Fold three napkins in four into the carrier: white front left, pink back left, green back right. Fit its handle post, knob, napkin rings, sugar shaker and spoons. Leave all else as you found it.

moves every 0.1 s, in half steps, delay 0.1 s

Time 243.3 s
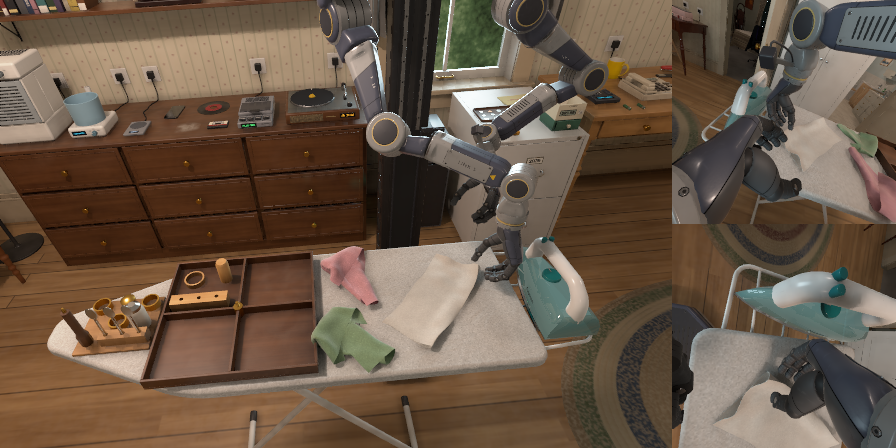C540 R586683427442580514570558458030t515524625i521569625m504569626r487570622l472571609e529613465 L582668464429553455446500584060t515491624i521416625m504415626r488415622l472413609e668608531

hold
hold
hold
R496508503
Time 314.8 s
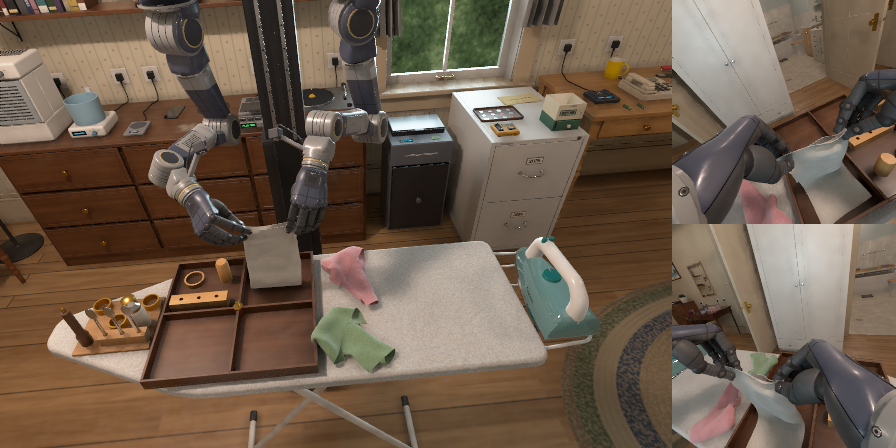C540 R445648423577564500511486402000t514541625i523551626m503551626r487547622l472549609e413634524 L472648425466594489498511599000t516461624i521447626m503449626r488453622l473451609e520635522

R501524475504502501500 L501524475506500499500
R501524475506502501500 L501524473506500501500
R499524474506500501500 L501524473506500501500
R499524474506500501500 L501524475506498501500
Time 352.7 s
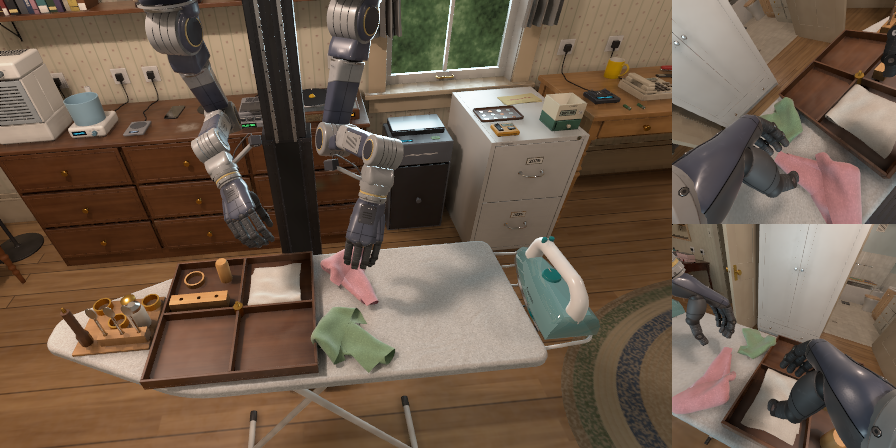C540 R456654432548588495511489401050t515514624i521579625m504580625r487580622l473582609e413630535 L506663419489597520524483596040t515480624i521426625m504425626r487425622l472423609e496634502

L517520462511514484500
L517520464511514484500
L519520464511512484500
L519518464509512484500
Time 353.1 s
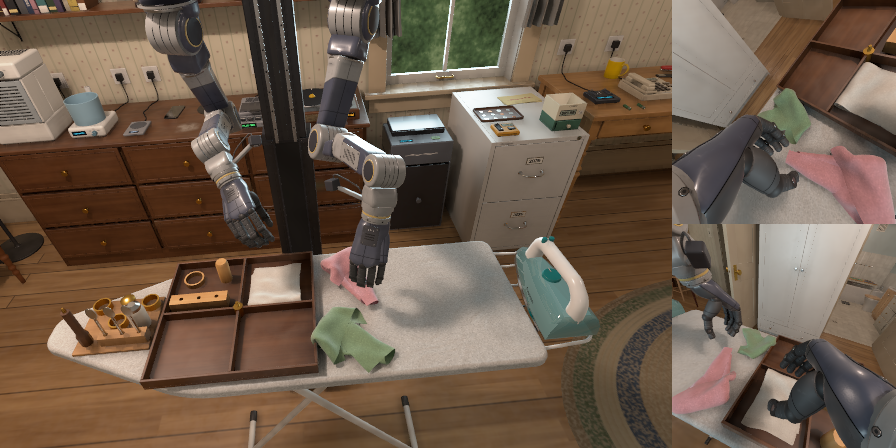C540 R456654432548588495511489401050t515514624i521579625m504580625r487580622l473582609e413630535 L511667410503595530531471590040t515480624i521426625m504425626r487425622l472423609e493629488

L514514469508510488500
L510510478504508491500
L506506491501504494500
hold
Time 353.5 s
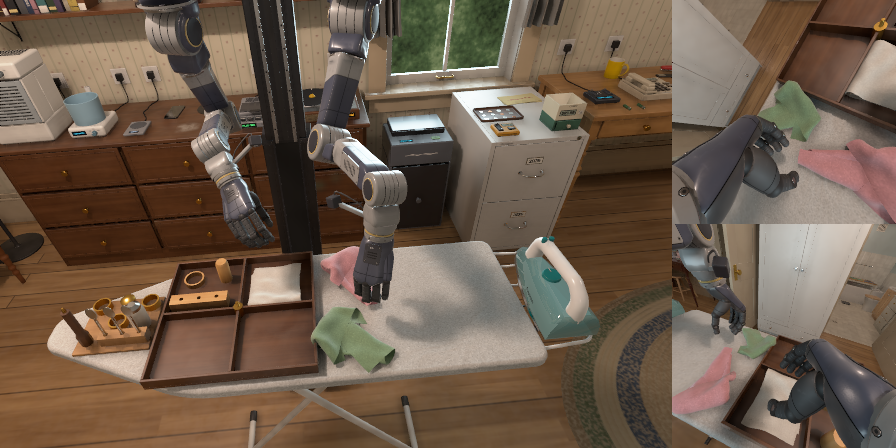C540 R456654432548588495511489401050t515514624i521579625m504580625r487580622l473582609e413630535 L514670404513593535535463586040t515480624i521426625m504425626r487425622l472423609e493625479

L498498502500500500500
L498498502
Lt500497500i500503500m500504500r500504500l500503500
L498500500504498499500t500495500i500504500m500505500r500506500l500504500
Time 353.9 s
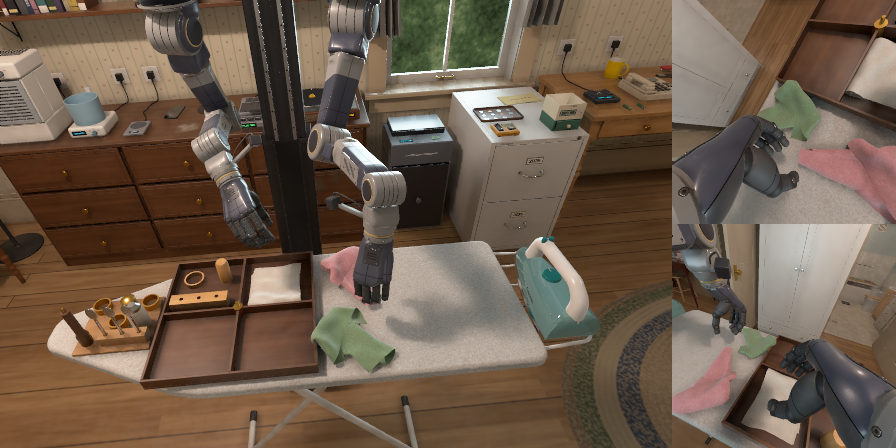C540 R456654433548588495512489401050t515514624i521579625m504580625r487580622l473582609e413630535 L515670404514593535534462586040t515480624i521426625m504426626r487425622l472423609e493624478

L496502499507498496500i500504500m500505500l500504500
L493506497511498496500t500496500i500504500m500504500r500504500l500504500
L492514500517498493500t500499500i500501500m500501500l500504500
L491520498519498492500t500493499i500503500m500502499
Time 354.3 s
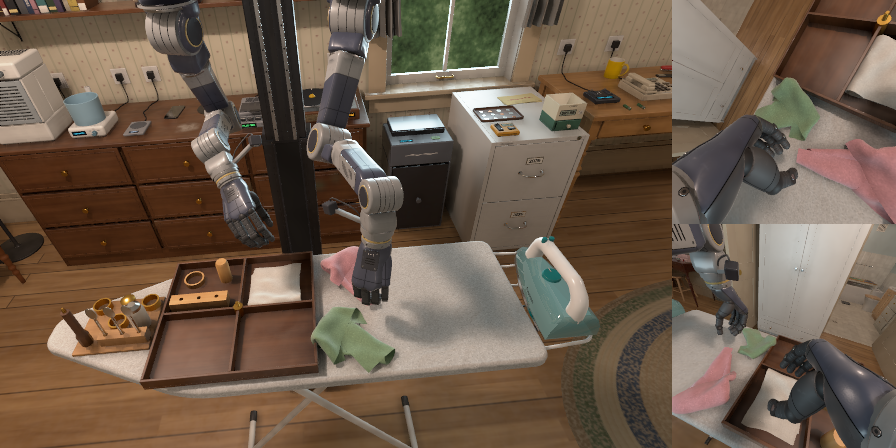C540 R456654432548588495512489401050t515514624i521579625m504580625r487580622l473582609e413630535 L514672404516589542532455584029t515475624i521431625m504432626r487431622l472428609e493623476

L494526499519496492500t500499500i500500501m500501500
L494530499519496492500t500494499i500503500m500503500
L496534499517496493500t500501500i500501500m500501500
L498538498513498495500t500502501m500499500
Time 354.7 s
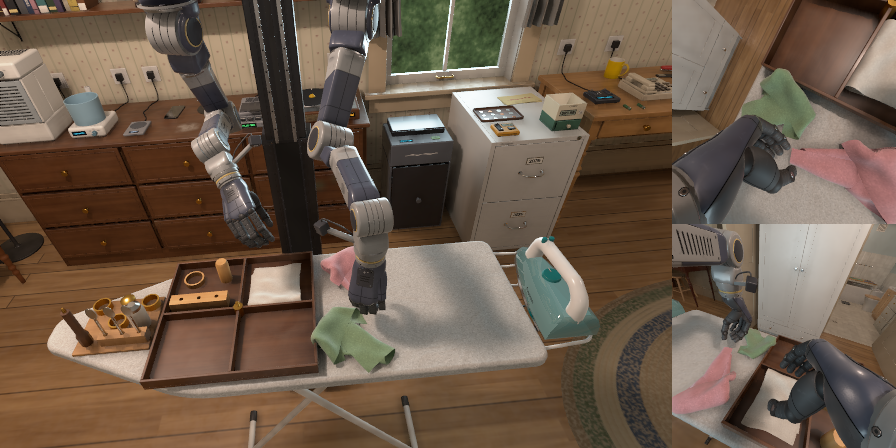C540 R456654432548588495511489401050t515514624i521579625m504580625r487580622l473582609e413630535 L512678404519581556527441576023t515471624i521433626m504433625r487432622l472430609e494619469

L500540500509498496500m500499500
L500536502
L500530502500500500500
L499518504
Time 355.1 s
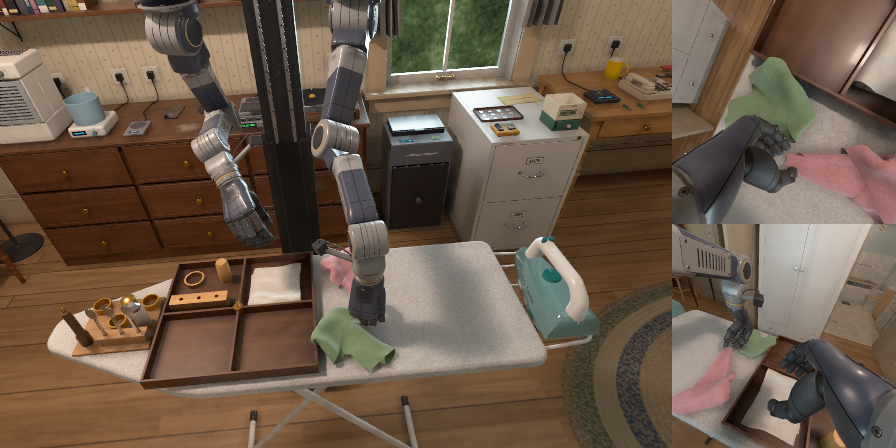C540 R456654432548588495511489401050t515514624i521579625m504580625r487580622l473582609e413630535 L512686403520577561524436573026t515474625i521433625m504433625r487432622l472430609e497615465

hold
L498500502500500500500
L500498502
hold
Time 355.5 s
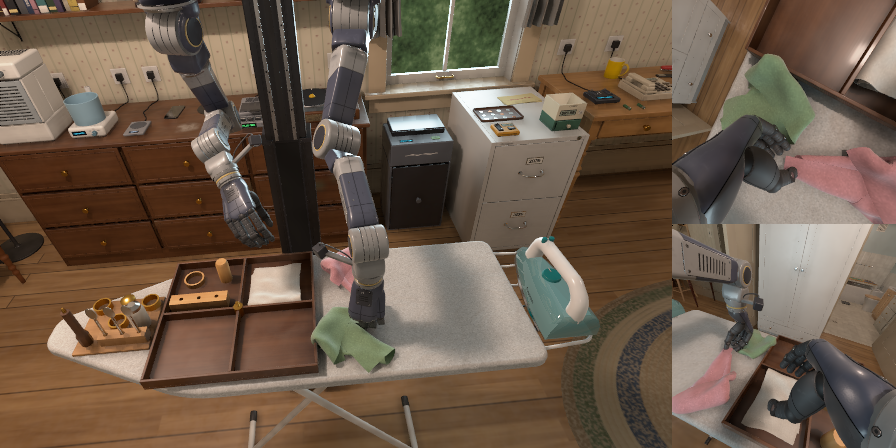C540 R456654433548588495512489401050t515514624i521579625m504580625r487580622l473582609e413630535 L512688403520577561525436572026t515474625i521433625m504433625r487432622l472430609e498615464

hold
L502498508
L503498514
L503498516
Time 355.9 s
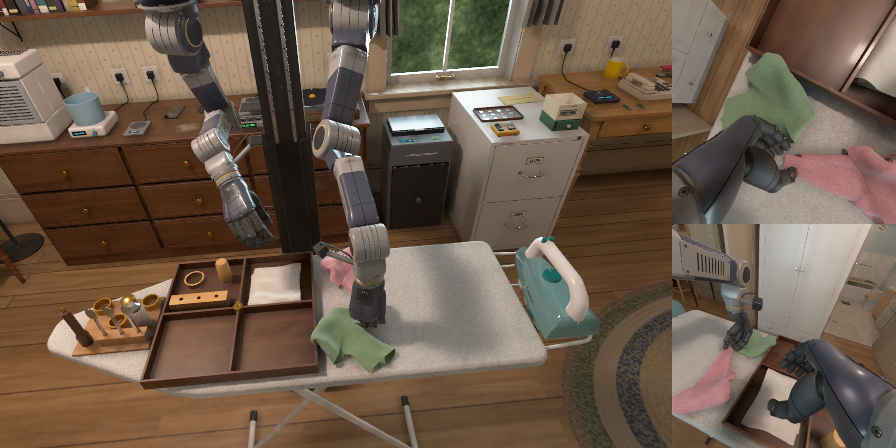C540 R456654432548588496512489401050t515514624i521579625m504580625r487580622l473582609e413630535 L513688404520577561525436573026t515474625i521433625m504433625r487432622l472430609e498616465

L505498513
hold
hold
hold
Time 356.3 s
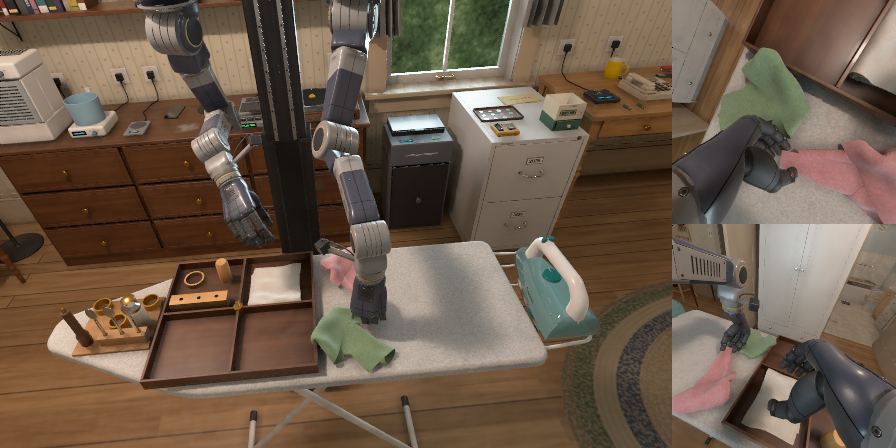C540 R456654432548588495512489401050t515514624i521579625m504580625r487580622l473582609e413630535 L513688406520577561525436573026t515474625i521433625m504433625r487432622l472430609e497617467

hold
hold
L501498504
hold
L500498502
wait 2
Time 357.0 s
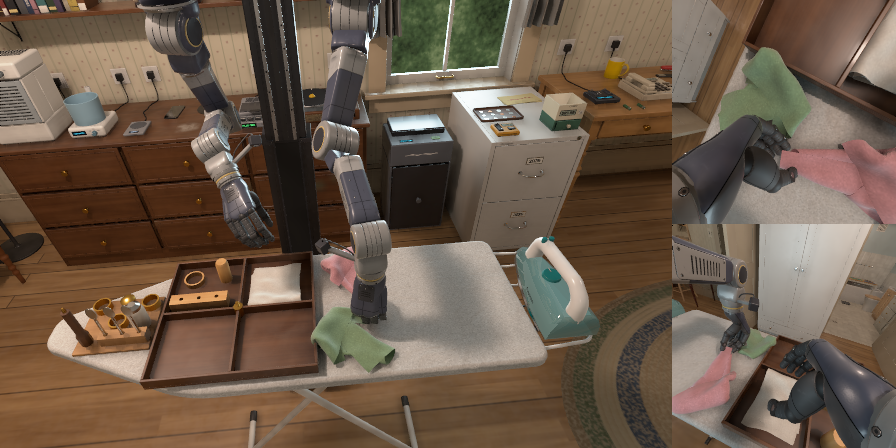C540 R456654432548588495512489401050t515514624i521579625m504580625r487580622l473582609e413630535 L513688406520577561525436573026t515474625i521433625m504433625r487432622l472430609e497617467

L502500508
L502500512500500498500
hold
hold
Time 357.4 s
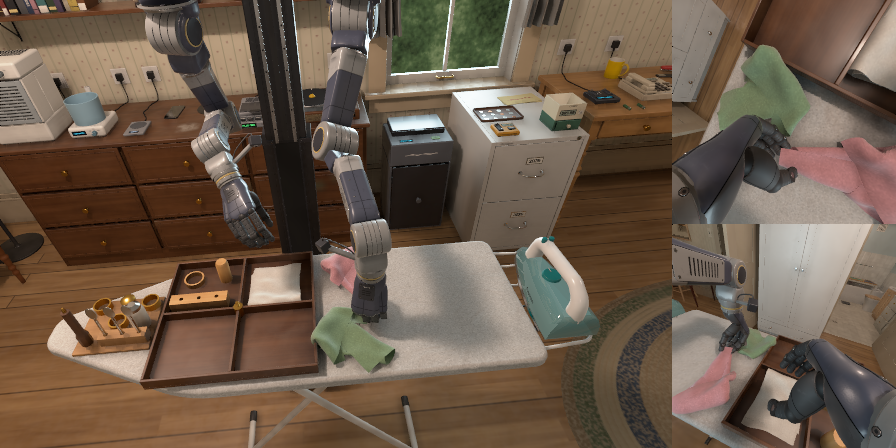C540 R456654432548588495512489401050t515514624i521579625m504580625r487580622l473582609e413630535 L514688407521577561524436573026t515474625i521433625m504433625r487432622l472430609e497618468

hold
L500500502t500494500i500504500m500504500r500505500l500504500
Lt500493500i500505500m500505500r500506500l500505500
Li500505500m500505500r500506500l500505500
Lt500494500i500505500m500505500r500506500l500506500
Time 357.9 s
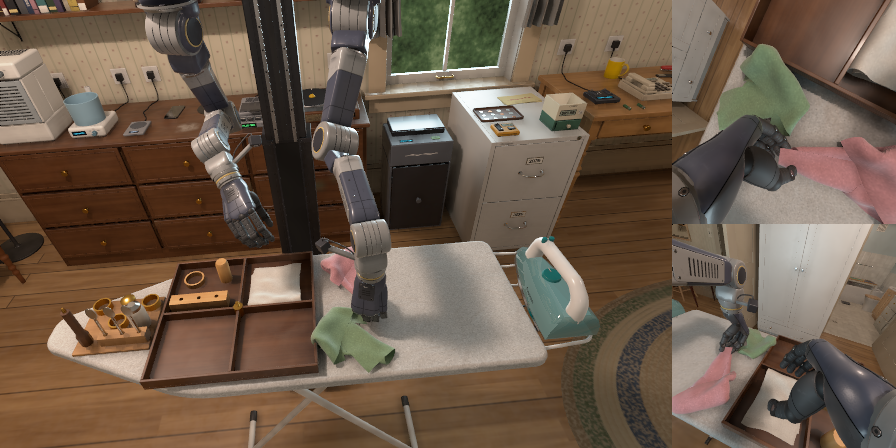C540 R456654432548588495512489401050t515514624i521579625m504580625r487580622l473582609e413630535 L514688407521576561524436573019t515470625i521436625m504436625r487436622l472433609e497618468

Lt500495500i500505500m500505500r500506500l500506500
Lt500494500i500505500m500505500r500506500l500506500
Lt500494500i500505500m500505500r500506500l500506500
Lt500494500i500505500m500505500r500506500l500506500
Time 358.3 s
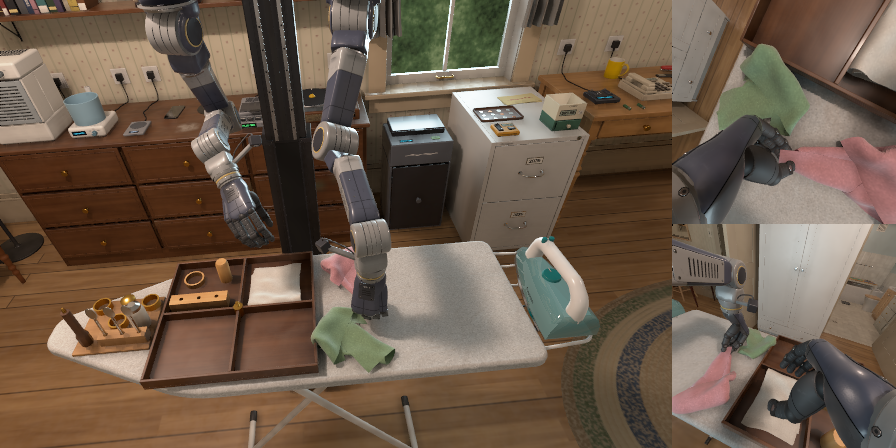C540 R456654432548588495512489401050t515514624i521579625m504580625r487580622l473582609e413630535 L514688407521576561524436573007t515464625i521442626m504442625r487443622l472440609e497618468

Lt500493500i500506500m500505500r500506500l500506500
Lt500494500i500506500m500505500r500506499l500506500
Lt500493499i500507499m500506500r500505499l501505500
Li500508497m500506499
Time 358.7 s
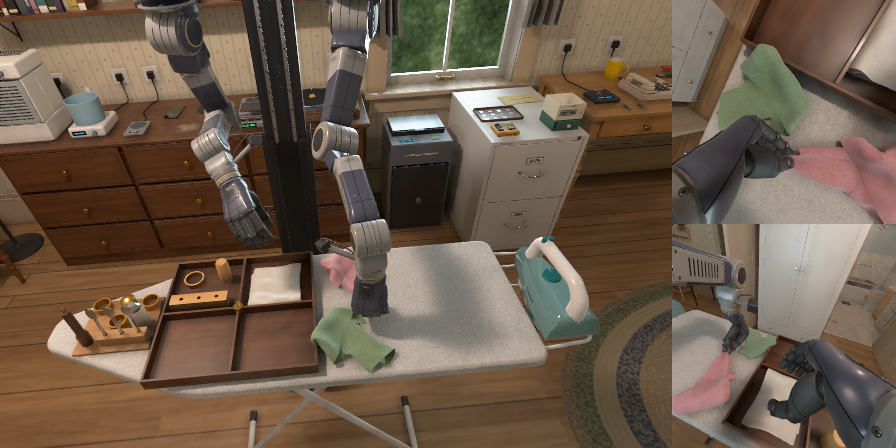C540 R456654432548588495512489401050t515514624i521579625m504580625r487580622l473582609e413630535 L514688407521576561524436573000t515459626i521446627m504447626r487450622l472447610e497618468

Lt500489497i500507498m500503498
Lt501482494i499510496m500504497
Lt501476491i498513495m500505496
Lt502475491i498514495
Lm501506497
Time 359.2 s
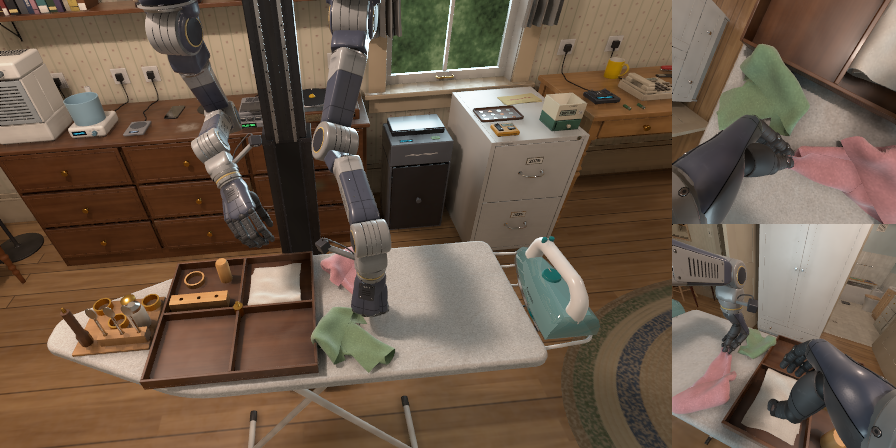C540 R456654432548588495512489401050t515514624i521579625m504580625r487580622l473582609e413630535 L514688407521577561524436573000t515458626i522447626m503448626r487453621l473451610e497618468

hold
hold
L501486504496500503500
L503470505491502504500e485510517
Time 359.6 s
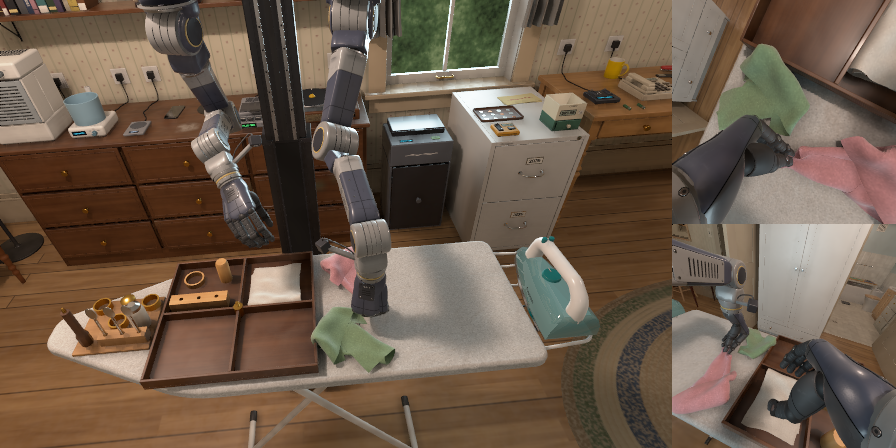C540 R456654432548588495512489401050t515514624i521579625m504580625r487580622l473582609e413630535 L514688407521576561524436573000t515456625i523448626m504447626r487453621l473451610e497618468

L506456509485502505500
L509446513483502505500
L509442513481502508500
L509442513483502507500
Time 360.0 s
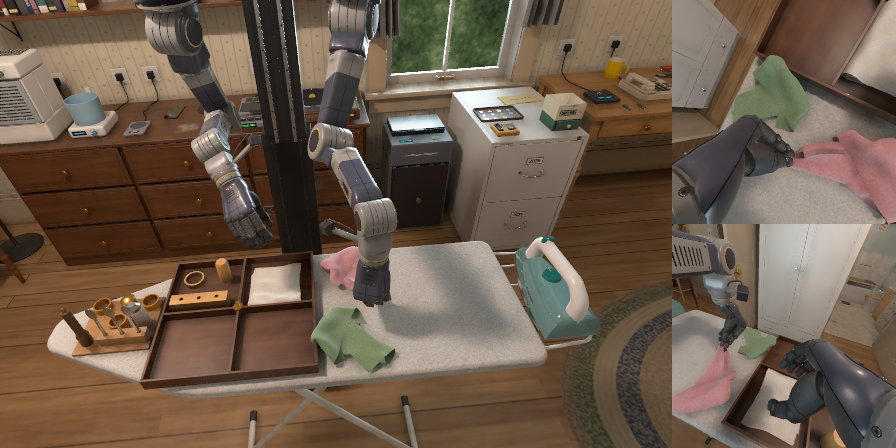C540 R456654432548588496512489401050t515514624i521579625m504580625r487580622l473582609e413630535 L515679408519583552527444578000t515456625i523448626m504447626r487453621l473451610e494622475

L509442516485500505500
L510444518487500505500
L510444520487500507500
L509444523487500507500
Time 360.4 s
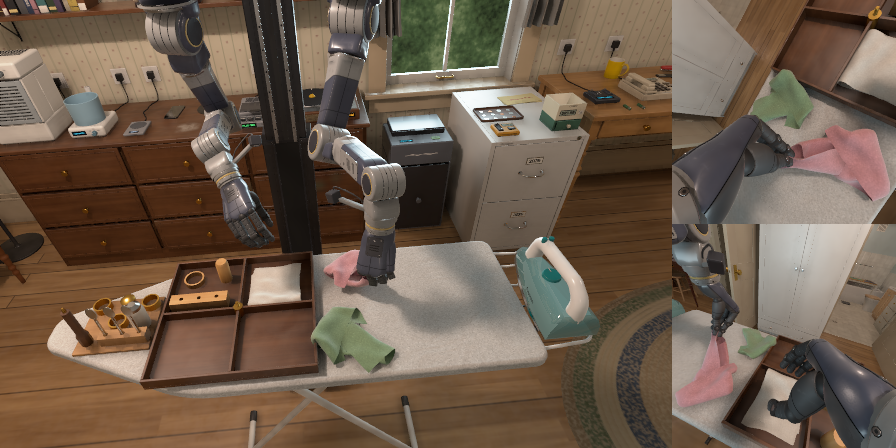C540 R456654432548588496512489401050t515514624i521579625m504580625r487580622l473582609e413630535 L517667411515590541530456585000t514456625i523448626m504448626r487453621l473451610e493626481

L509446525487500505500
L509446525487500505500e494504511
L509446525487500507500
L509446523487500507500
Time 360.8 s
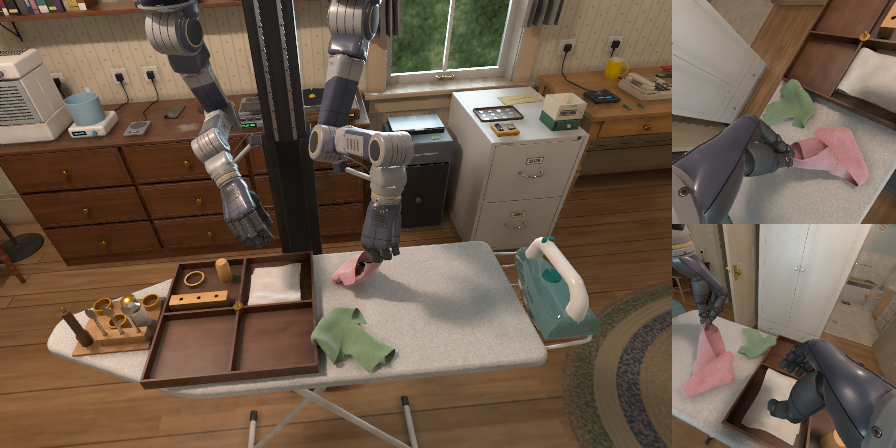C540 R456654432548588496512489401050t515514624i521579625m504580625r487580622l473582609e413630535 L519655415512594531532467589000t514456625i523449626m504448626r487453621l473451610e493628485

L510446520487500505500
L509446516485500505500
L509444515487500507500
L509444513487500507500
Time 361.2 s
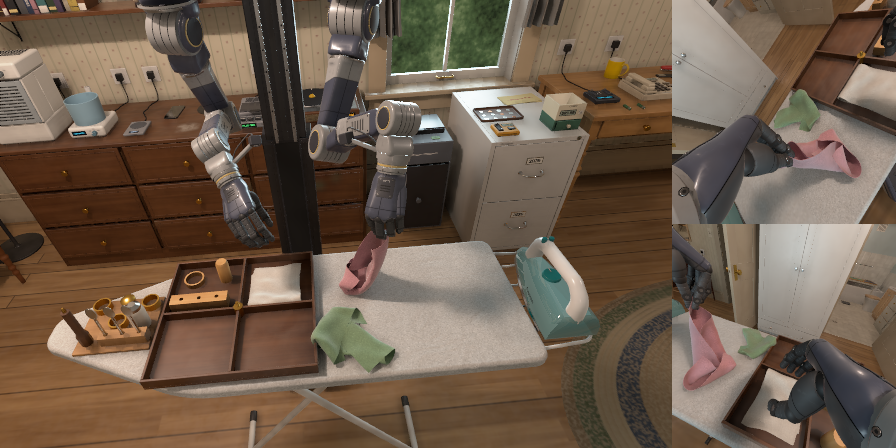C540 R456654432548588495512489401050t515514624i521579625m504580625r487580622l473582609e413630535 L521643419508598519533479592000t514456625i523449626m504448626r487453621l473451610e493628486

L508444509487500505500
L508446509489500504500
L510444510489498504500
L510444510489500504500e495480466
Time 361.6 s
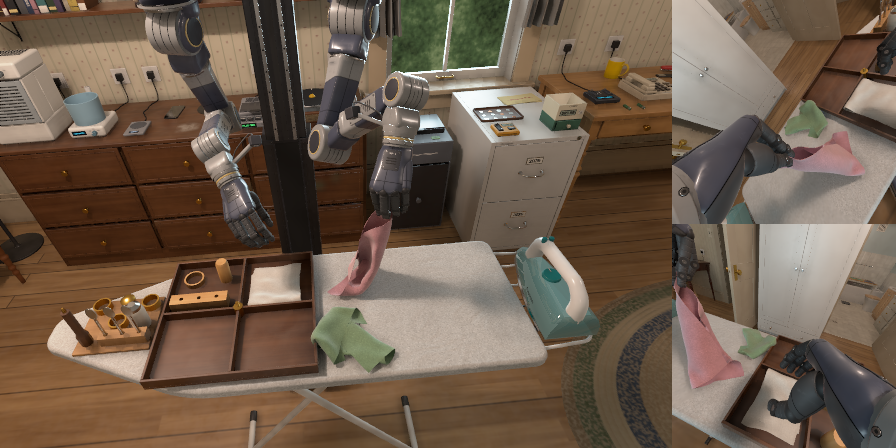C540 R456654432548588495512489401050t515514624i521579625m504580625r487580622l473582609e413630535 L523631421504599510534490594000t514456625i523449626m504448626r487453621l473451610e493626481

L509452506491500504500e489476464
L509458504492500502500e447446447
L505464505493500504500e414416437
L499460506493500504500e416398437
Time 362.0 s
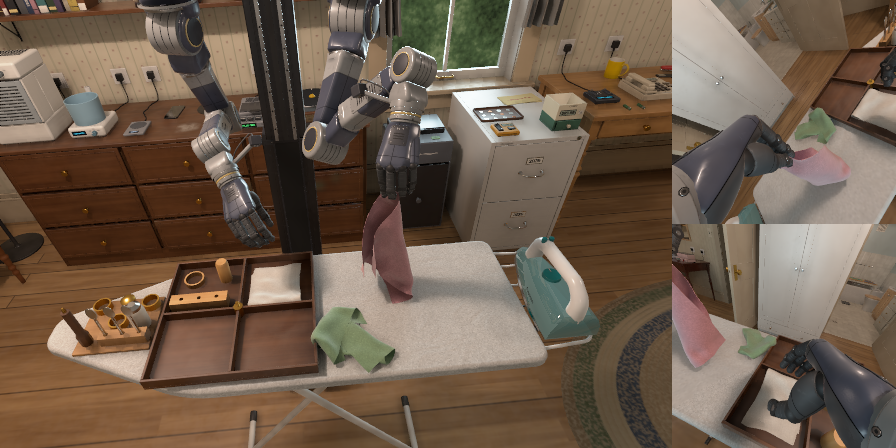C540 R457654432548588495512489401050t515514624i521579625m504580625r487580622l473582609e413630535 L525620421502600501533498594000t514456625i523449626m504448626r487453621l473451610e488619472

L504452507493500504500e435386438
L506444509491500504500e454384444
L508442511489500504500e468388453
L510442508489500504500e482394461
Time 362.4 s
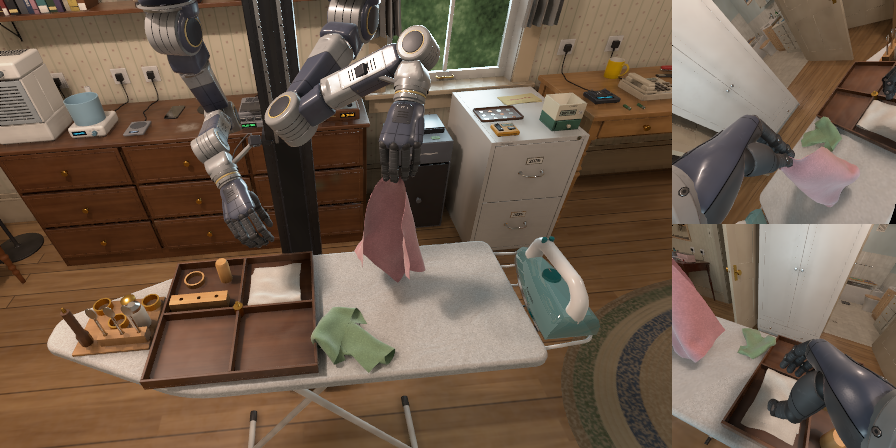C540 R456654432548588495512489401050t515514624i521579625m504580625r487580622l473582609e413630535 L526610422498600494533506594000t514456625i523449626m504448626r487453621l473451610e474595459

L510442508489500504500e490400469
L505450507490500502500e498418482
L503460504492500502500e502442489
L503476504494500501500e503466493
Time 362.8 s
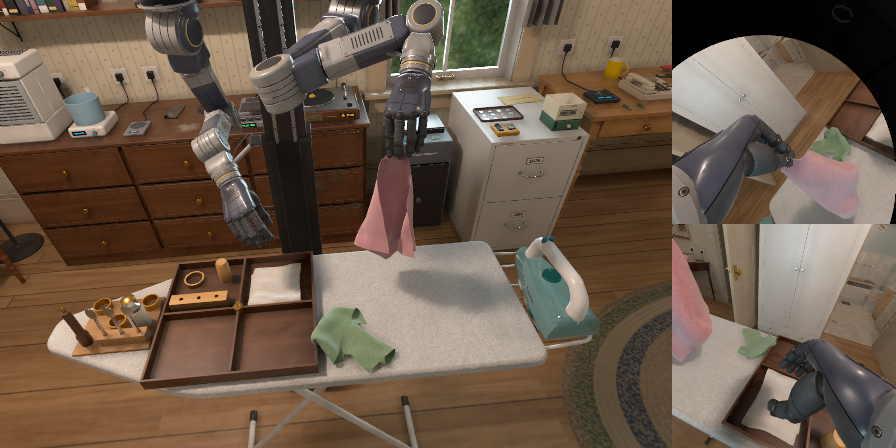C540 R456654432548588495512489401050t515514624i521579625m504580625r487580622l473582609e413630535 L527598423495599486533515593000t514457625i523449626m504448626r487453621l473451610e471574452

L503490504498500500500e499486496
Re506500501 L500498502
hold
hold
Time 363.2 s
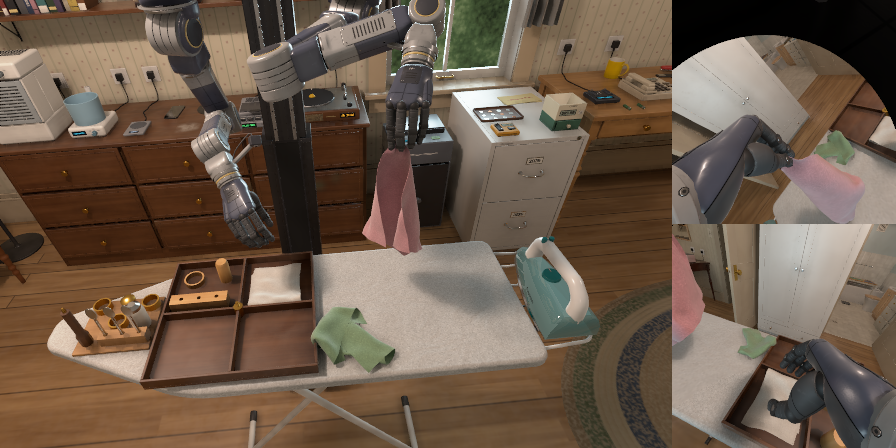C540 R456654432548588495512489401050t515514624i521579625m504580625r487580622l473582609e413630535 L528595423494598484533517593000t514457625i523449626m504448626r487453621l473451610e471569451

hold
hold
hold
hold
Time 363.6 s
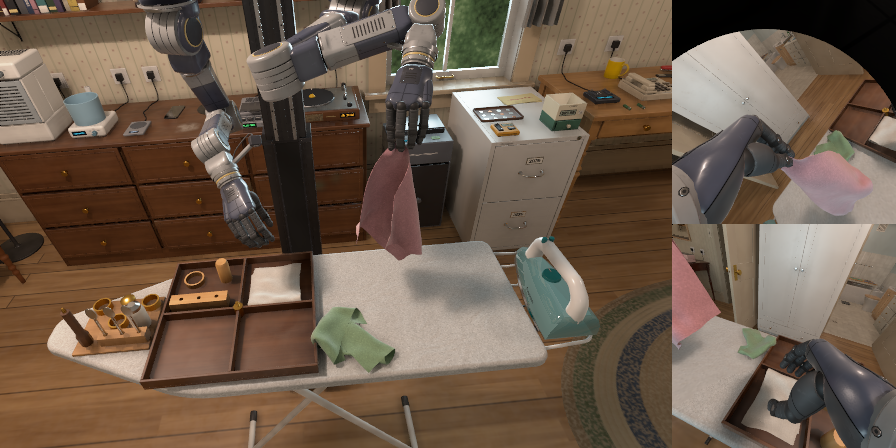C540 R456654432548588495511489401050t515514624i521579625m504580625r487580622l473582609e414630535 L527595423494599484533517593000t514457625i523449626m504448626r487453621l473451610e471569452

hold
hold
hold
hold
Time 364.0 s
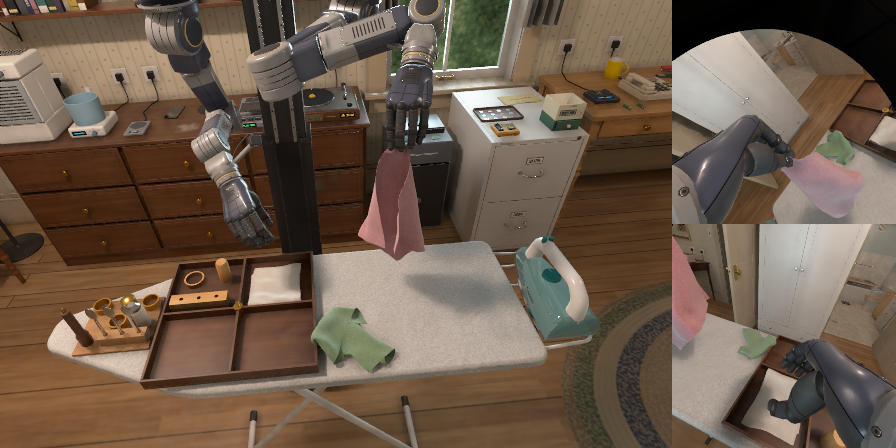C540 R456654432548588495511489401050t515514624i521579625m504580625r487580622l473582609e414630535 L527595423494599484533517593000t514457625i523449626m504448626r487453621l473451610e471569452

hold
hold
hold
hold
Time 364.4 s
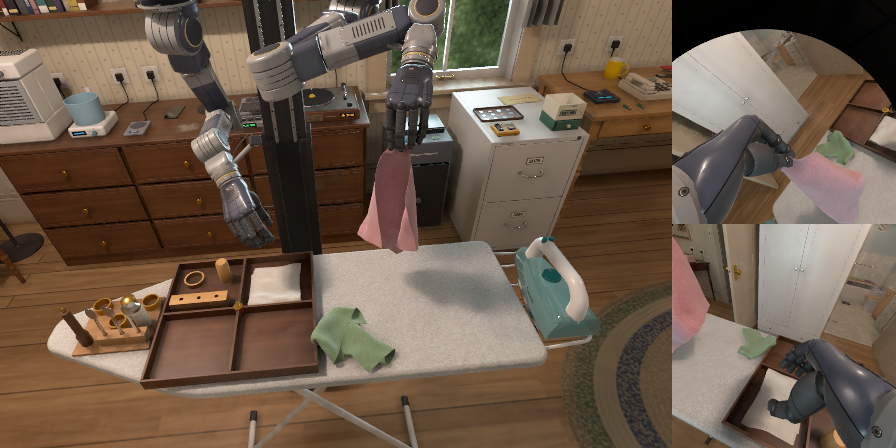C540 R456654432548588495511489401050t515514624i521579625m504580625r487580622l473582609e414630535 L527595423494599484533517593000t514457625i523449626m504448626r487453621l473451610e471569452

hold
hold
hold
hold
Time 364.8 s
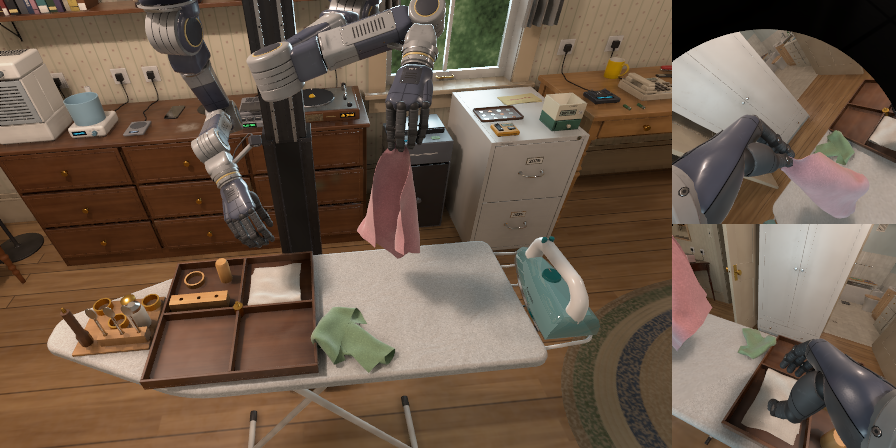C540 R456654432548588495511489401050t515514624i521579625m504580625r487580622l473582609e414630535 L527595423494599484533517593000t514457625i523449626m504448626r487453621l473451610e471569452

hold
hold
hold
hold
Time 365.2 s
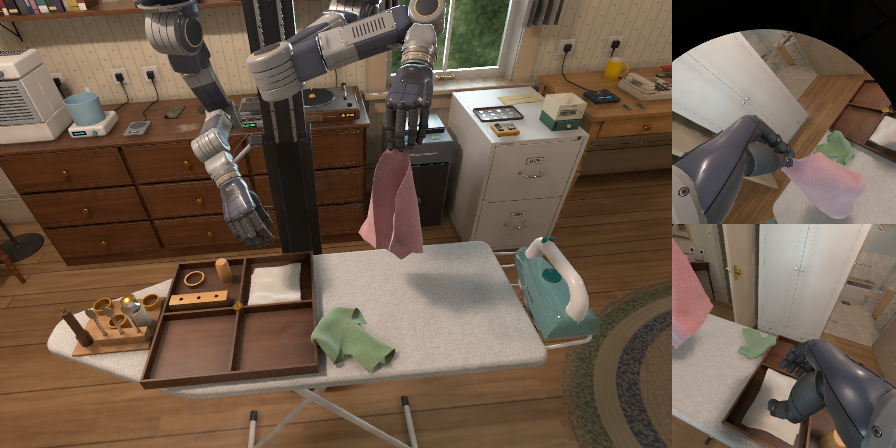C540 R456654432548588495511489401050t515514624i521579625m504580625r487580622l473582609e414630535 L527595423494599484533517593000t514457625i523449626m504448626r487453621l473451610e471569452

hold
hold
hold
hold
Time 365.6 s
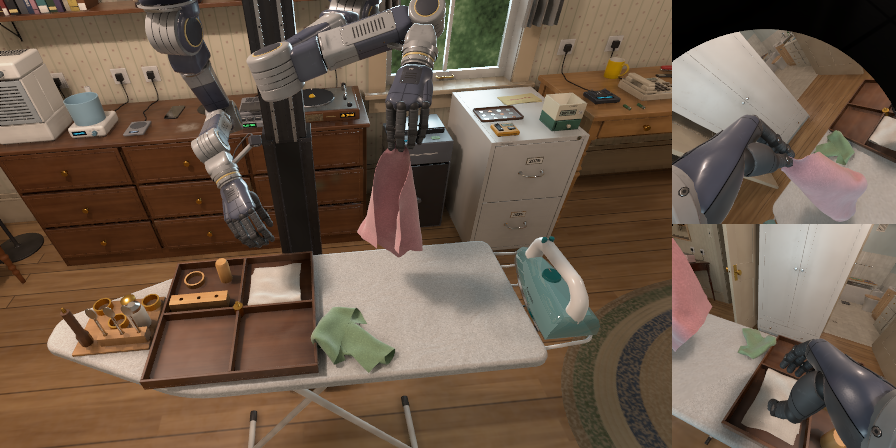C540 R456654432548588495511489401050t515514624i521579625m504580625r487580622l473582609e414630535 L527595423494599484533517593000t514457625i523449626m504448626r487453621l473451610e471569452

hold
hold
hold
hold
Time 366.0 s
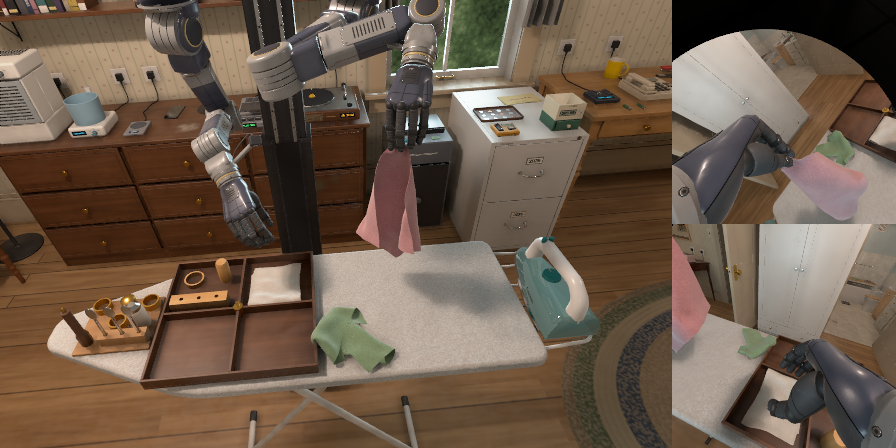C540 R456654432548588495511489401050t515514624i521579625m504580625r487580622l473582609e414630535 L527595423494599484533517593000t514457625i523449626m504448626r487453621l473451610e471569452

hold
hold
hold
hold
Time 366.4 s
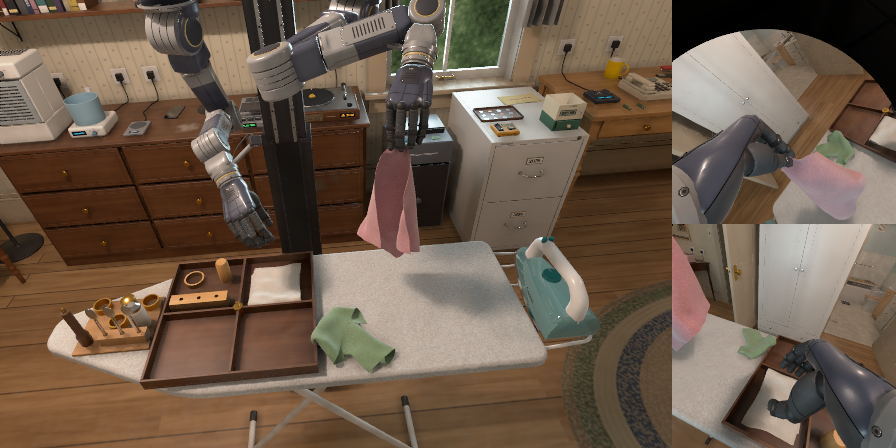C540 R456654432548588495511489401050t515514624i521579625m504580625r487580622l473582609e414630535 L527595423494599484533517593000t514457625i523449626m504448626r487453621l473451610e471569452

hold
hold
hold
hold
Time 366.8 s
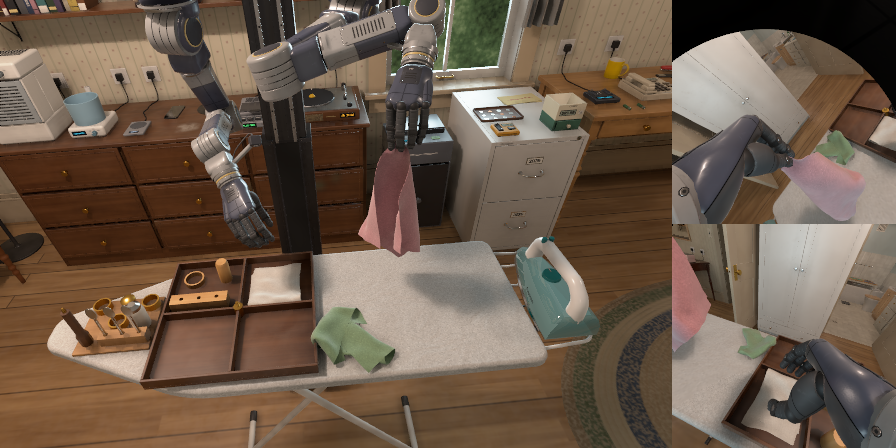C540 R456654432548588495511489401050t515514624i521579625m504580625r487580622l473582609e414630535 L527595423494599484533517593000t514457625i523449626m504448626r487453621l473451610e471569452

hold
hold
hold
hold
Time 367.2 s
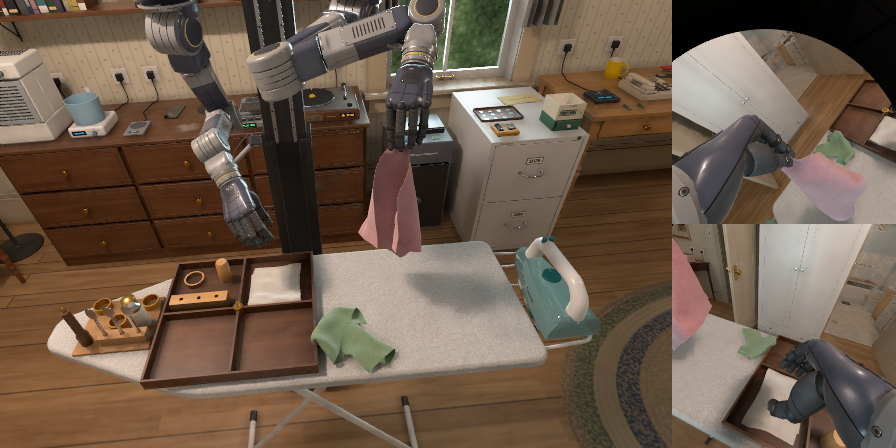C540 R456654432548588495511489401050t515514624i521579625m504580625r487580622l473582609e414630535 L527595423494599484533517593000t514457625i523449626m504448626r487453621l473451610e471569452

hold
hold
hold
hold
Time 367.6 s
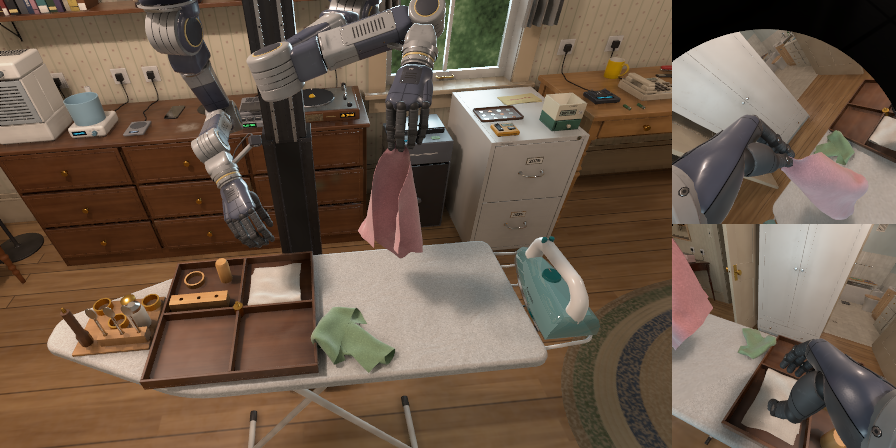C540 R456654432548588495511489401050t515514624i521579625m504580625r487580622l473582609e414630535 L527595423494599484533517593000t514457625i523449626m504448626r487453621l473451610e471569452

hold
hold
hold
hold
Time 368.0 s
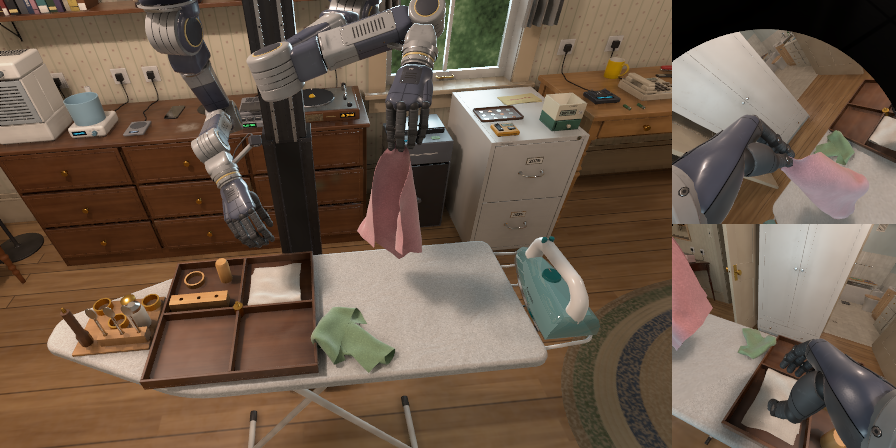C540 R456654432548588495511489401050t515514624i521579625m504580625r487580622l473582609e414630535 L527595423494599484533517593000t514457625i523449626m504448626r487453621l473451610e471569452

hold
hold
hold
hold
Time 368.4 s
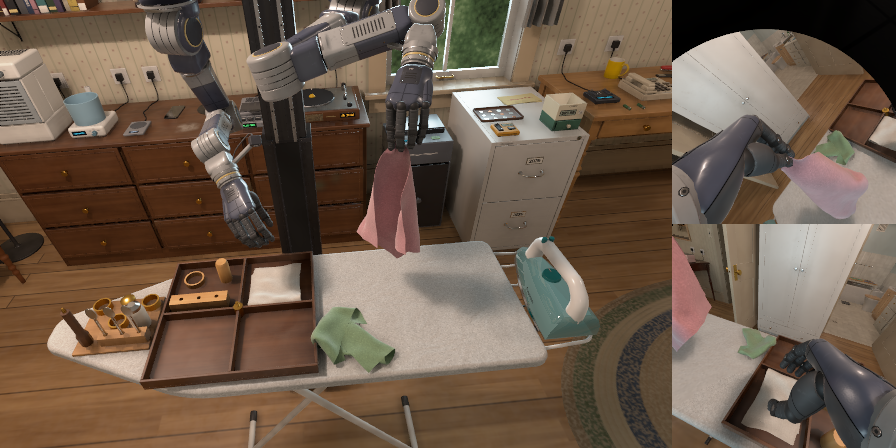C540 R456654432548588495511489401050t515514624i521579625m504580625r487580622l473582609e414630535 L527595423494599484533517593000t514457625i523449626m504448626r487453621l473451610e471569452

hold
hold
hold
hold
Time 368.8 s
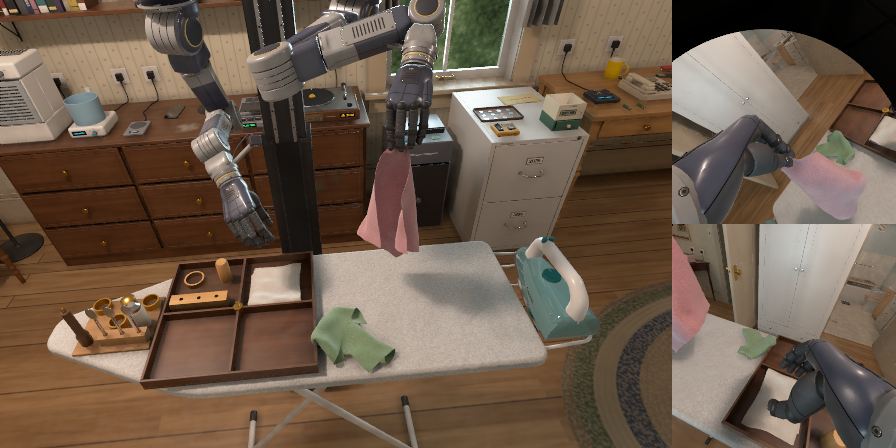C540 R456654432548588495511489401050t515514624i521579625m504580625r487580622l473582609e414630535 L527595423494599484533517593000t514457625i523449626m504448626r487453621l473451610e471569452

hold
hold
hold
hold
hold
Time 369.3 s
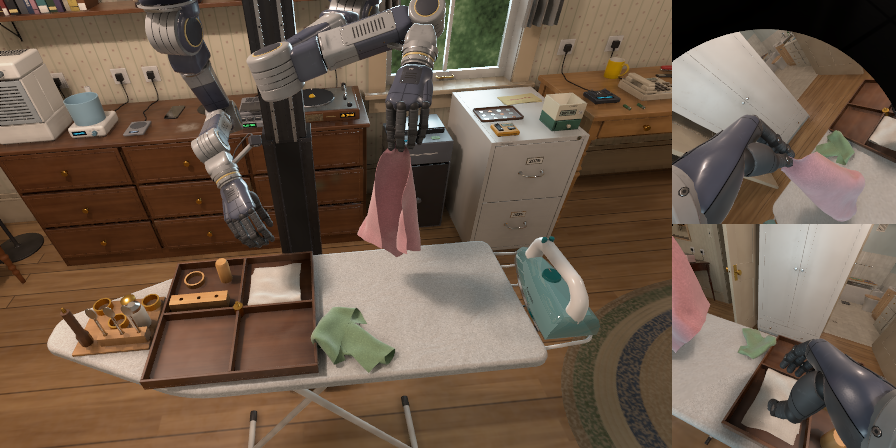C540 R456654432548588495511489401050t515514624i521579625m504580625r487580622l473582609e414630535 L527595423494599484533517593000t514457625i523449626m504448626r487453621l473451610e471569452

hold
hold
hold
hold
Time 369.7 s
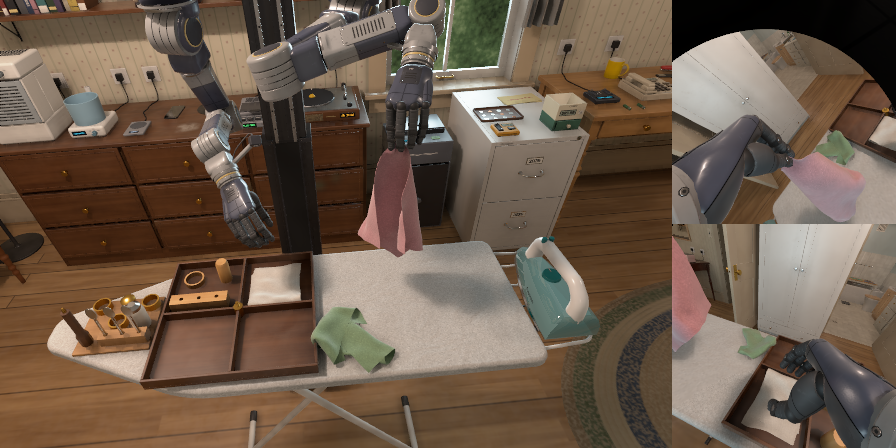C540 R456654432548588495511489401050t515514624i521579625m504580625r487580622l473582609e414630535 L527595423494599484533517593000t514457625i523449626m504448626r487453621l473451610e471569452

hold
hold
hold
hold
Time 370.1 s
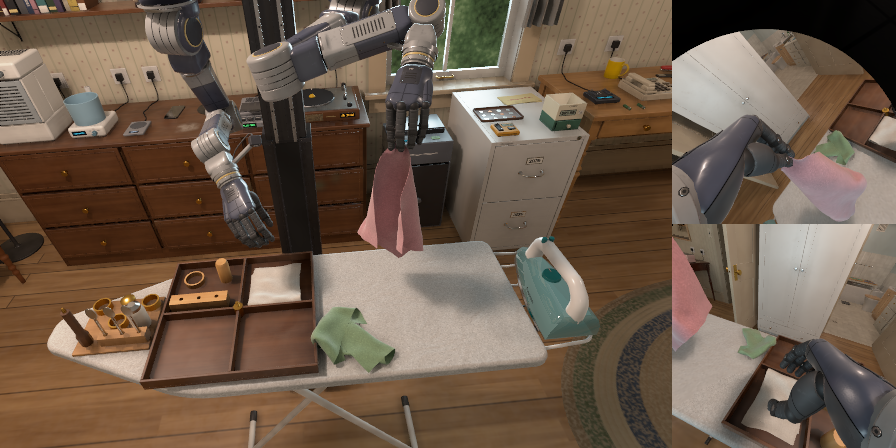C540 R456654432548588495511489401050t515514624i521579625m504580625r487580622l473582609e414630535 L527595423494599484533517593000t514457625i523449626m504448626r487453621l473451610e471569452

hold
hold
hold
hold
